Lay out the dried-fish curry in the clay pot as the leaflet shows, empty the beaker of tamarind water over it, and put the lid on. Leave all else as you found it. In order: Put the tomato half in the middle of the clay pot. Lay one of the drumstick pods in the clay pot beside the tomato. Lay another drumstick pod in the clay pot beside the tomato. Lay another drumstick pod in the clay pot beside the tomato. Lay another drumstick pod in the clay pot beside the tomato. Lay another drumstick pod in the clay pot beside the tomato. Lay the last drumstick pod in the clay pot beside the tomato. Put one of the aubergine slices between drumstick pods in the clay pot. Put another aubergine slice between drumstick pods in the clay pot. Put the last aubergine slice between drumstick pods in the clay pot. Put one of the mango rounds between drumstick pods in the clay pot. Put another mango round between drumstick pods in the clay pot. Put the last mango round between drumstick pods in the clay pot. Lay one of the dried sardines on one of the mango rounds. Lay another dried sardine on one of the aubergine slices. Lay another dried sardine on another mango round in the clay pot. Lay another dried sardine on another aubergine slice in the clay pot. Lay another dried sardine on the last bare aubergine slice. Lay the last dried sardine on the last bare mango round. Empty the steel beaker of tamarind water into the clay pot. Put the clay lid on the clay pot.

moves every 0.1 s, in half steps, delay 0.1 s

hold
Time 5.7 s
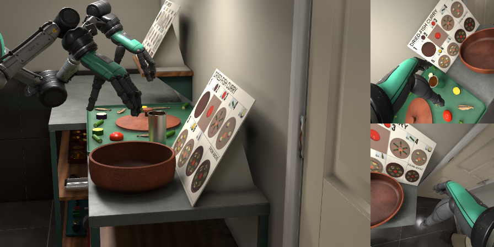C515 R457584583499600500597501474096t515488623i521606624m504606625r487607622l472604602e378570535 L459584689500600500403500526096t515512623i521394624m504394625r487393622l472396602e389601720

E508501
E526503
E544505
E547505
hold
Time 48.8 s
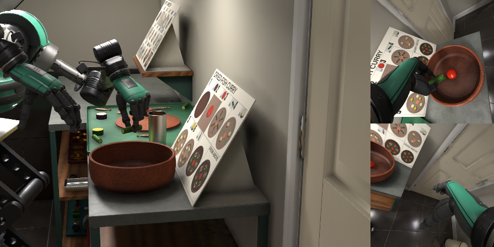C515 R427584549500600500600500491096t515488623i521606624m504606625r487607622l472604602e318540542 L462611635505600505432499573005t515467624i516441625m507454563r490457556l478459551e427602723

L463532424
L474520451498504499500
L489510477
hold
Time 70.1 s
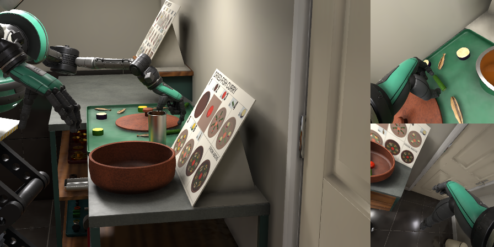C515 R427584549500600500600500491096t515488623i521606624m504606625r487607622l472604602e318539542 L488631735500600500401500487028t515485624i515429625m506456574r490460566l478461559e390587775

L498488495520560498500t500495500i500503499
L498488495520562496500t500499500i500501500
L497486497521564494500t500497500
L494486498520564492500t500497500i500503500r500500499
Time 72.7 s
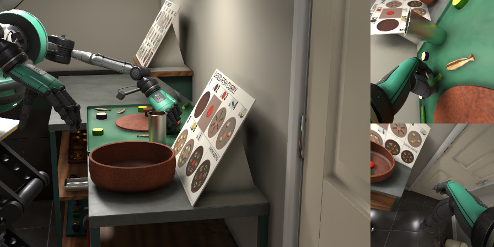C515 R427584549500600500600500491096t515488623i521606624m504606625r487607622l472604602e318539542 L488639735540590519457500590014t515473624i515434626m506456574r490460566l478460559e385577780

Lt501496500i501506500
Lt501496500i501506500
Lt501496500i501507499
Lt500496500i501508499
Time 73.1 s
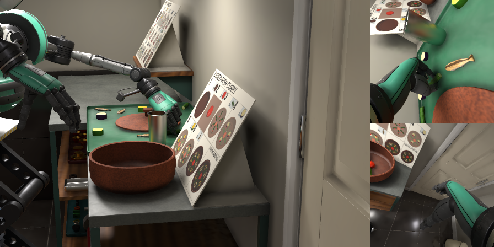C515 R427584549500600500600500491096t515488623i521606624m504606625r487607622l472604602e318539542 L488639734541590518457501590007t515469624i515437626m506456574r490460566l478460559e385578779

Lt500496500i501508499
Lt500499500i501504499
L499502504t501494498i502508497m500500498r500500498l500500499
L499492504t501490496i502512495m501500497r500500497l501500497
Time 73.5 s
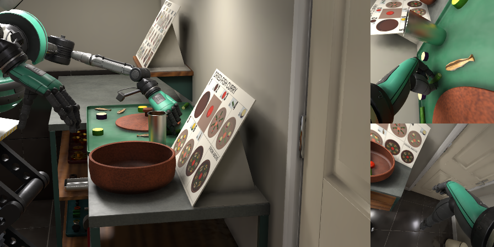C515 R427584549500600500600500491096t515488623i521606624m504606625r487607622l472604602e318539542 L488639734541590518457501590005t515468625i515440626m506456574r490460566l478460559e385578779

L499474502t501489496i502513495r500500497
L500456500t501490497i501509497m500500497r500500497l501499497
L499442496500504500500t501494499i501505499m500500497r500500497
L499430491500508500500t501495499i501504499m500500497r500500497l500500498
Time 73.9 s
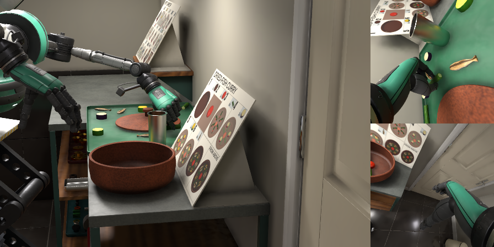C515 R427584550500600500600500491096t515488623i521606624m504606625r487607622l472604602e318539542 L488634735540590519457500590004t515468624i516442625m506456571r490460562l479460556e385576780

L498418482499510502500m500500497r500499498l500500498
L497406472500512500500m500500497
L494406449500516500500
L490410423502520501500r499499499
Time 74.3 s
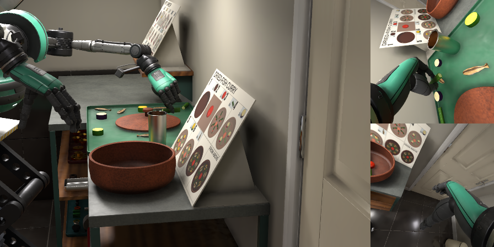C515 R427584550500600500600500491096t515488623i521606624m504606625r487607622l472604602e318539542 L487614728542590515466500594005t515468624i516441626m507456567r490459560l479460554e386572780

L488424399502522501500t501494498
L485438383500524500500t501495499e565548463
L484456374500526500500e572544455
L483468370500528500500e578542446
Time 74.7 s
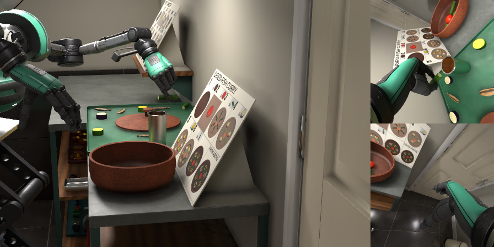C515 R427584549500600500600500491096t515488623i521606624m504606625r487607622l472604602e318539542 L485602709543590509480500598005t515468624i516441626m507456566r490459559l479460554e395580776

L483482365500528500500
L483492365498528499500
L483504365498526499500
L484514368498526499500
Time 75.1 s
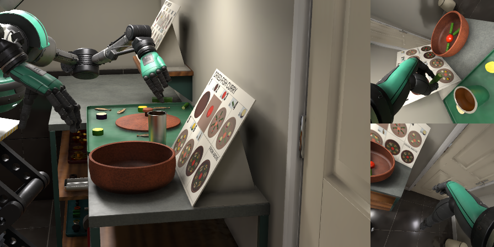C515 R427584549500600500600500491096t515488623i521606624m504606625r487607622l472604602e318539542 L482599681544590501499500600005t515468624i516441626m507456566r490459559l479460554e411588763

L483522370500526500500
L483528370498526499500t501493498i500506498
L483536370498526499500t501491498i501507498m500500499r500499499l500499499
L483544371498524499500t501490497i501509497m500499498r500499498l500499498
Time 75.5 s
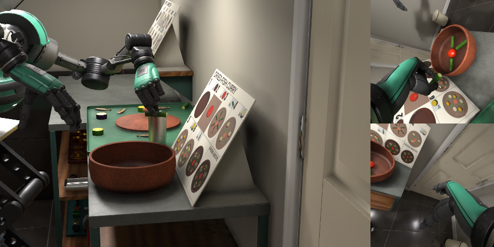C515 R427584549500600500600500491096t515488623i521606624m504606625r487607622l472604602e318539542 L478604654543590493517500599004t516468624i516441625m507456566r490459559l479459554e423593746

L484546380498520499500t501489497i501510497m500499497r500499498
L486548392498518499500t501489496i501511496r500499498
L489542409498514499500l500500499
L492536430498510499500m500500499
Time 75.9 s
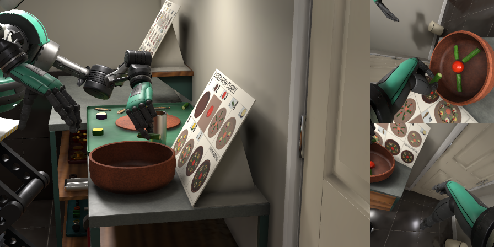C515 R427584549500600500600500491096t515488623i521606624m504606625r487607622l472604602e318539542 L475615628541590486532500595004t516467624i516441625m507455563r490457557l478459552e429598725

L496524456t501489497
L498510482498502499500
L499502497t501491498i501509498r500500499
Lt501494499i501505499
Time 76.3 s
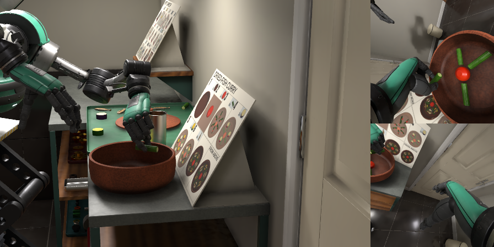C515 R427584549500600500600500491096t515488623i521606624m504606625r487607622l472604602e318539542 L474618622541590485534500594004t516467624i516441625m507455563r490457557l478459551e430598721

Lt501495499i501504499m500501502r500500501l501500501
Lm500501503r500501502l501501502
Lr500501502
Li500505498m500500502r500501502
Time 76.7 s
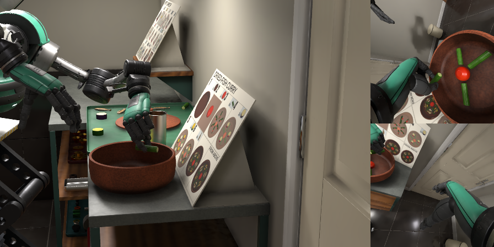C515 R427584549500600500600500491096t515488623i521606624m504606625r487607622l472604602e318539542 L474618622541590485534500594005t516467624i516440626m507456565r490458558l479459552e430599721

hold
L500502500
L506520500
L513542500
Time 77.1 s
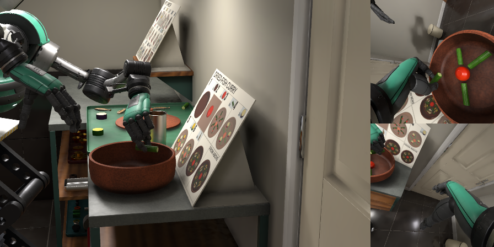C515 R427584549500600500600500491096t515488623i521606624m504606625r487607622l472604602e318539542 L475618622541590485534501594005t516467624i516440625m507456566r490459559l479460553e429599721

L517560499
L517568499
L513564500
L506554500
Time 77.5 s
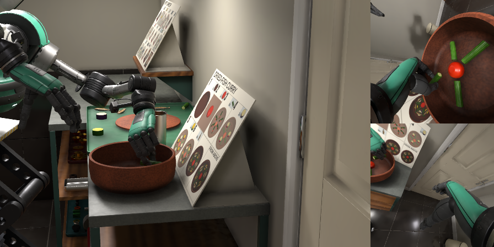C515 R427584549500600500600500491096t515488623i521606624m504606625r487607622l472604602e318540542 L478632622541590485534500594005t516467624i516440625m507456566r490459559l479460553e427603720

L502540501
L500530500t500496499i501504499l500500501
L500516500t500499500i500501500l500500501
L500510500t500501500i500499500l500500499
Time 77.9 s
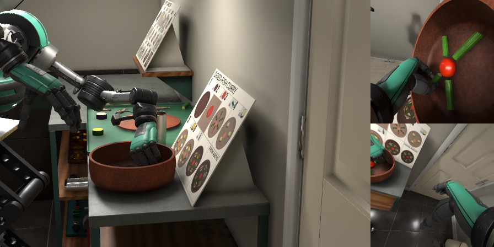C515 R427584549500600500600500491096t515488623i521606624m504606625r487607622l472604602e318539542 L478639622541590485534500594005t516468624i516440626m507456566r490459559l478460554e425605720

L500504500t500501500i500499500l500500499
Lt500502500i499498500
Lt500503500i499497500
Lt501505500i500496500
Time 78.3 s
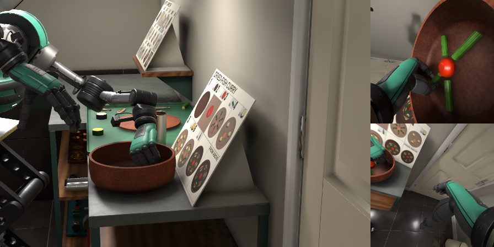C515 R427584549500600500600500491096t515488623i521606624m504606625r487607622l472604602e318539542 L478639622541590485534500594006t515468624i515438626m507456566r490459559l478460553e425605720

Lt501505500i500496500
Lt501505500i500496500
L499496502t501504500i499496500
L499486502t501503501
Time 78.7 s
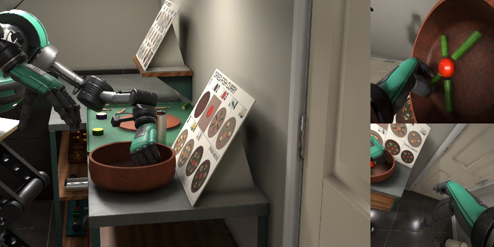C515 R427584549500600500600500491096t515488623i521606624m504606625r487607622l472604602e318539542 L478639622541590485534500594012t515472624i515435625m507456566r490459559l478460553e425605720

L500468500t500501501m499501508r500501507l501501507
L500452500t500496499i501504499m499501507r500501506l501501506
L500436506t499498500i500502500
L504424514500498500500t499508501i500492501m500499502r500500501
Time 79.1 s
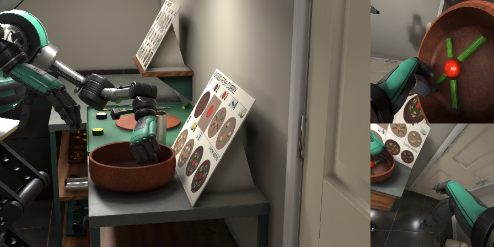C515 R427584549500600500600500491096t515488623i521606624m504606625r487607622l472604602e318540542 L478632622541590485534500594012t516473624i515434625m506457573r490460565l479461558e426603720

L506416532502494501500t499520501i499479501r500500501l500500501e519464524
L512412557502492501500t500522500i500478500
L518426589502490501500
L524448616499488502500
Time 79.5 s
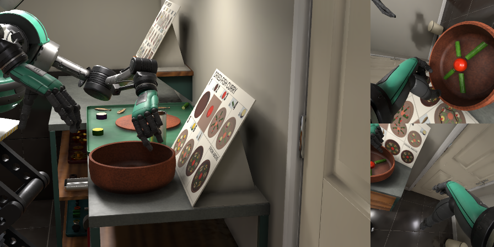C515 R427584549500600500600500491096t515488623i521606624m504606625r487607622l472604602e318540542 L480615630542590487530500595042t515492625i515414626m506456574r490460566l479461559e430597725

L526470634501486503500
L528484641501486504500i500499500
L529494643501486504500
L531502644501486503500
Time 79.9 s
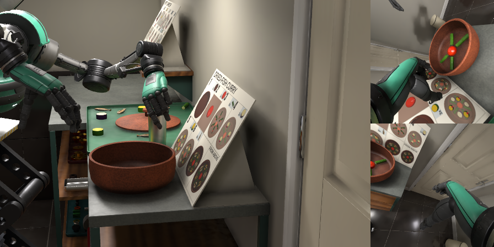C515 R427584549500600500600500491096t515488623i521606624m504606625r487607622l472604602e318540542 L485609657541591490521501598048t515496625i515410625m506456574r490460566l479461560e425594742

L531504644501484503500
L531506644501484503500
L529510643501484504500
L529514643501484504500
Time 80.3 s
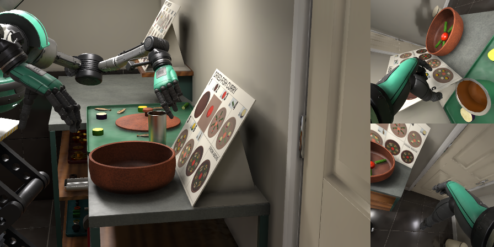C515 R427584549500600500600500491096t515488623i521606624m504606625r487607622l472604602e318540542 L491609687541591495511501599049t515496625i515410626m506456574r490460566l479461560e415592757

L530516641501482503500
L530518641501482503500e463476540
L528522641501484503500e470476532
L530524641501486503500
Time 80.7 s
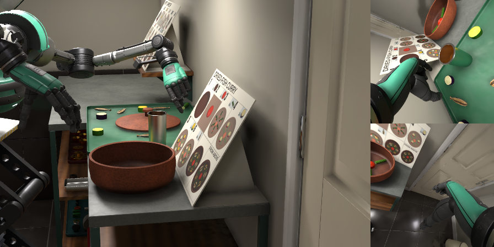C515 R427584549500600500600500491096t515488623i521606624m504606625r487607622l472604602e318540542 L497613716540592500499501600048t515496625i515410626m506456574r490460566l479461560e406588767

L531526639501486503500
L531526639501486503500
L528526634501488503500
L526526627502488501500
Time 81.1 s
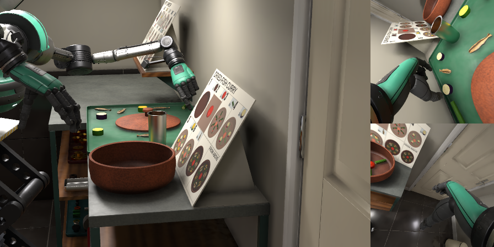C515 R427584549500600500600500491096t515488623i521606624m504606625r487607622l472604602e318540542 L503618745538593503489501599048t515496625i515410626m506456574r490460566l479461560e403585770

L523526607502490501500
L518520582
L512512551502498501500
L507504522
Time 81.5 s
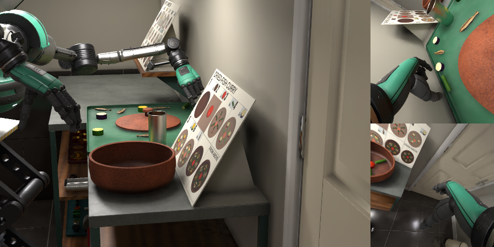C515 R427584550500600500600500491096t515488623i521606624m504606625r487607622l472604602e318540542 L506623765537593505484501599049t515496625i515410626m506456574r490460566l479461560e408584767

hold
hold
hold
hold
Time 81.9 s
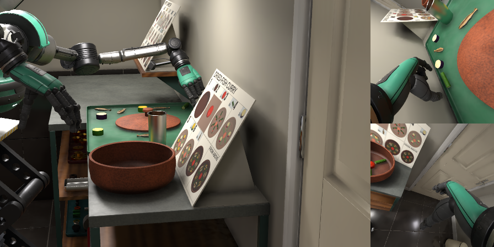C515 R427584549500600500600500491096t515488623i521606624m504606625r487607622l472604602e318540542 L507623767537593506484500599048t515496625i515410626m506456574r490460566l479461560e410584766

L506516496
L511534491
L517548489
L516552491
L511550493
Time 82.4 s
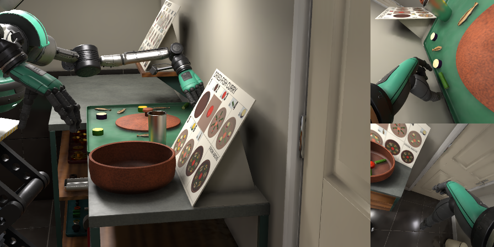C515 R427584549500600500600500491096t515488623i521606624m504606625r487607622l472604602e318540542 L509629765537593506484500599049t515496625i515410626m506456574r490460566l479461560e412585763

L503542497t500498500i500502500
L500532500t500496500i500504500
L500524500i500504500
Lt500496500i500504500
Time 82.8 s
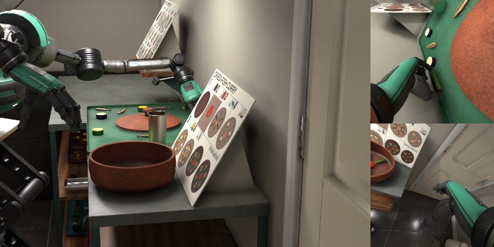C515 R427584549500600500600500491096t515488623i521606624m504606625r487607622l472604602e318540542 L510638765537593506484500599046t515495625i515412626m506456574r490460566l479461560e414588760

L500504500t500496500i500504500
Lt500496500i500505500
Lt500496500i500505500
Li500501500
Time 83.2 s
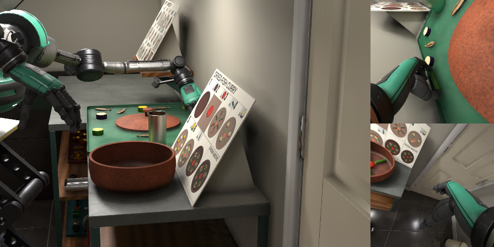C515 R427584549500600500600500491096t515488623i521606624m504606625r487607622l472604602e318540542 L510640765537593506484500599040t515491624i515417626m506456574r490460566l479461560e414588760

Li500503500
Lt501493500i501508500m500500498r500500498l500500498
L500494500t501489499i501512499m500500497r500500497l501500497
L498484499m500500497
L495474496500502500500t501487499i501512499m500500497r500500497l501499497
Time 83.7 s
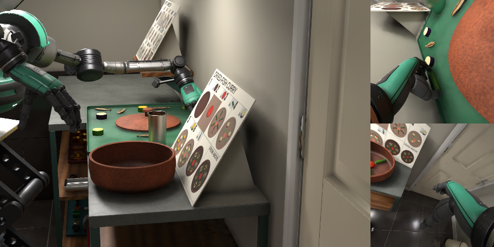C515 R427584549500600500600500491096t515488623i521606624m504606625r487607622l472604602e318540542 L510639764537593506484500599037t515490624i515419626m506456572r490460564l479461557e414588760

L488468492500504500500m500500497r500500497e483490519
L483472488499512502500m500500497l500500498
L480482489499524502500m500500497r500500497l500500498
L483494488499538504500
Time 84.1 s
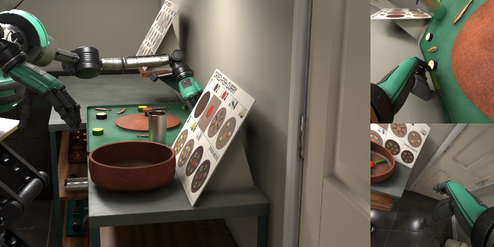C515 R427584549500600500600500491096t515488623i521606624m504606625r487607622l472604602e318539542 L507633762537593503492500600037t515489624i515419626m506456568r490460560l479460554e412586763

L485498489500546506500t500488499m500500497r500499497l500499498
L486500487502546507500
L485502489502542507500m500500497r500499498l500499498
L487508489502536507500
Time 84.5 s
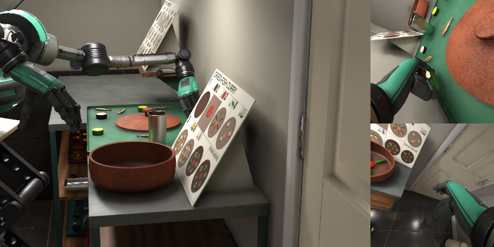C515 R427584549500600500600500491096t515488623i521606624m504606625r487607622l472604602e318539542 L504634760533594494519500598037t515489624i515419626m506456565r490459558l479459552e420583757

L489516490501526504500
L492524493501514503500t500494500i500506500
L494528498t501500500i500501500m500500501r500500501l500500501
L498520499t500501500i500499500e519488477
